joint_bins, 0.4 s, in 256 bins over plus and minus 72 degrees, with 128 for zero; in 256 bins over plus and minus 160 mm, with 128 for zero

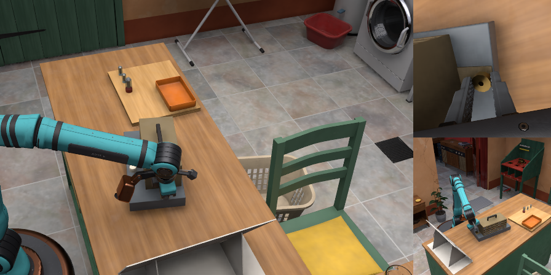R joints 37 2 101 15 80 161, 577 -323 71, 12 23 -97, -36 -90 -26, 24. Base. Camera -5 -1228 1312, 47 57 -67, 80 -60 5

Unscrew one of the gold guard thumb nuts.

128 128 128 128 129 49 42 128 128 128
